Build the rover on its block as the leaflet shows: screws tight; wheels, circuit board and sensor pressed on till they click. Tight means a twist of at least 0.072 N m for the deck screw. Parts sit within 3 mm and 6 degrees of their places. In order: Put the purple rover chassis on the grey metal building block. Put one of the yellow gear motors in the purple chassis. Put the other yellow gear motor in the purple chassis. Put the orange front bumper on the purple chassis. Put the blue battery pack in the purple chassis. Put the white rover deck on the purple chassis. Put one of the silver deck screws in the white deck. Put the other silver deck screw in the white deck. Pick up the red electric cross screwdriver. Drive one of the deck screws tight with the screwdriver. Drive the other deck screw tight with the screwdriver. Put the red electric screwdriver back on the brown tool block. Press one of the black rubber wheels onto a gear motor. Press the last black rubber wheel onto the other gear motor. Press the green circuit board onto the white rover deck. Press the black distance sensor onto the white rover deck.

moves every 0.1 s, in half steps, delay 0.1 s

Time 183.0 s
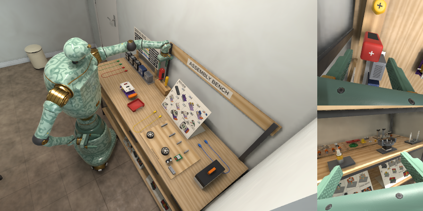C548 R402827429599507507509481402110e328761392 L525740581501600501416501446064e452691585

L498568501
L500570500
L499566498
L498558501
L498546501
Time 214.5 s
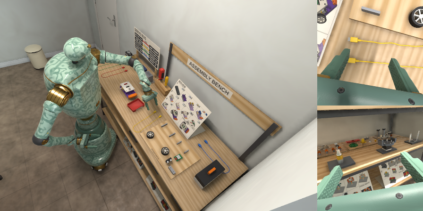C548 R402826429599507507509481402110e328761392 L506767474534589469422508439074e460716558

L480530390475504491500
L482532389474504489500
L485532392473504487500
L492540402475502486500
L499546416478500487500
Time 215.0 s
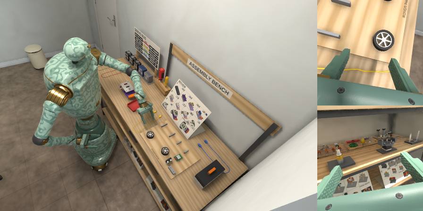C548 R402826429599507507509481402110e328761392 L502776445540576449420502440074e456730541

L506544444486500491500
L508534471
L507518491
L504506499499500498500
hold
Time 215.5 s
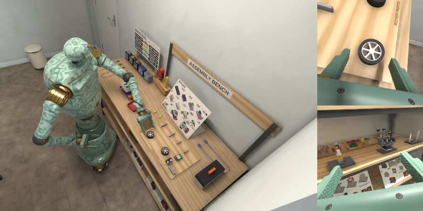C548 R402826429599507507509481402110e328761392 L503783436543571444420501440074e452735533

hold
hold
hold
L501498502
hold
L501498502
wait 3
L504512483497502499500
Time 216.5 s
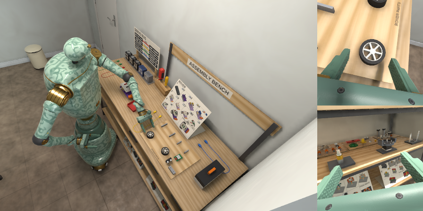C548 R402826429599507507509481402110e328761392 L503783436543571444420501440074e452735534

L509524468
L512528470
L510524481499500498500
L507520491
L506516493
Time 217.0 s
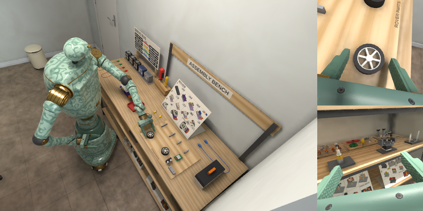C548 R402826429599507507509481402110e328761392 L506789430543570443420501441074e448737525

L503514492
L504512494
L502510495
L503508497
hold
